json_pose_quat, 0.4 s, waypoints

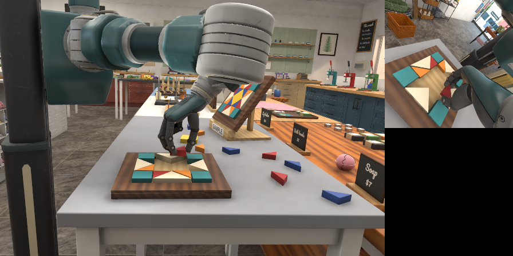R 253 -198 59, 0 1 -100, -100 4 0, 25, tips 15 25 124, 24 64 125, 6 66 125, -10 42 56, -22 42 51. Base. Camera -3 -810 261, 42 88 -22, 91 -42 5
{"arm": {"position": [0.253, -0.198, 0.059], "rotation": [0.001, -0.691, 0.723, 0.003], "gripper": 0.025, "thumb": [0.015, 0.025, 0.124], "index": [0.024, 0.064, 0.125], "middle": [0.006, 0.066, 0.125], "ring": [-0.010, 0.042, 0.056], "little": [-0.022, 0.042, 0.051]}, "base": [0.000, 0.000, 0.000]}

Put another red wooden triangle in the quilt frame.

{"arm": {"position": [0.253, -0.199, 0.050], "rotation": [-0.002, -0.685, 0.728, -0.001], "gripper": 0.010, "thumb": [0.016, 0.033, 0.123], "index": [0.023, 0.060, 0.124], "middle": [0.006, 0.062, 0.123], "little": [-0.021, 0.042, 0.051]}}
